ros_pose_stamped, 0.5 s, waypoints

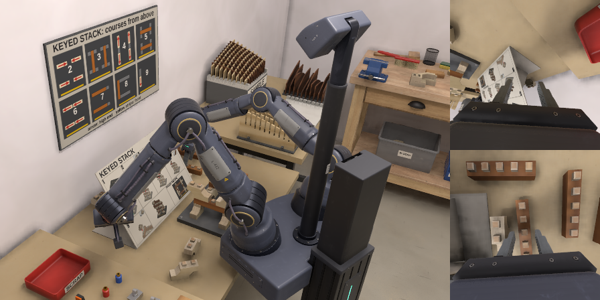R 666 -24 54, 18 11 -98, 49 -87 0, 42. L 348 483 173, 58 -28 -77, 42 91 -1, 54. Base. Camera -668 946 1105, 64 -57 -52, -63 -77 6
right_pose: {position: {x: 0.6664, y: -0.0244, z: 0.0540}, orientation: {x: -0.963, y: -0.249, z: -0.102, w: 0.029}}
right_gripper: {position: 0.0419}
left_pose: {position: {x: 0.3479, y: 0.4829, z: 0.1731}, orientation: {x: 0.202, y: 0.918, z: -0.078, w: 0.331}}
left_gripper: {position: 0.0541}
base: {forward: 0.0000, left: 0.0000, turn_left: 0.000}

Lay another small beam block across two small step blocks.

right_pose: {position: {x: 0.6669, y: -0.0233, z: 0.0188}, orientation: {x: -0.963, y: -0.249, z: -0.102, w: 0.029}}
base: {forward: 0.0000, left: -0.0001, turn_left: 0.000}
